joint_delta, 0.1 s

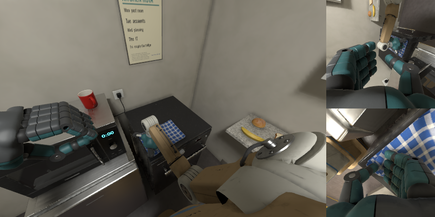R joints 16 -1 90 -1 -105 45, 481 -203 30, 1 -2 -100, 76 -65 2, 16, tips 0 -21 179, 43 21 183, 14 21 183, -14 21 183, -43 21 183. L joints 32 33 132 93 -91 -12, 391 50 470, 8 -85 -51, -10 51 -86, 26, tips 0 27 180, 43 -24 183, 14 -24 183, -14 -24 183, -43 -24 183. Torso joints 675. Head -31 39. Camera 91 -43 735, 66 -41 -63, -52 -85 0

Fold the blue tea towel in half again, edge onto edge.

R495497502498502499516t500488502i500506501m500504500r500504500l500506501 L500500500500500500501t500500500m500499500r500500500 E500500
